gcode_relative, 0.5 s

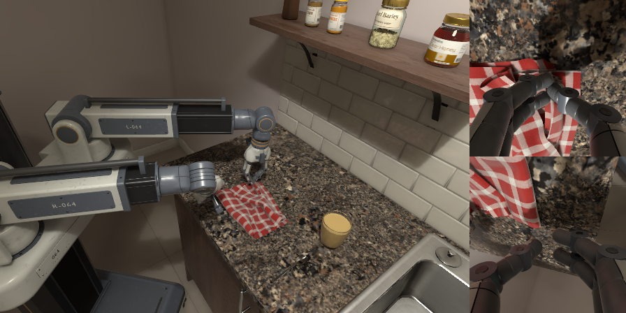R 460 149 84, -9 58 -81, -75 -58 -33, 10, tips 0 -15 146, 12 13 147, -12 13 146. L 580 295 41, -9 -5 -99, 85 51 -10, 0, tips 0 8 146, 12 -3 147, -12 -4 147. Camera 646 -485 744, -14 78 -61, 98 19 2

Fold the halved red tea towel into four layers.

T1 G91 G1 X0.0 Y0.0 Z0.0 A0.0 B0.0 C0.0 S10.8
T2 G91 G1 X-14.9 Y-15.3 Z-9.8
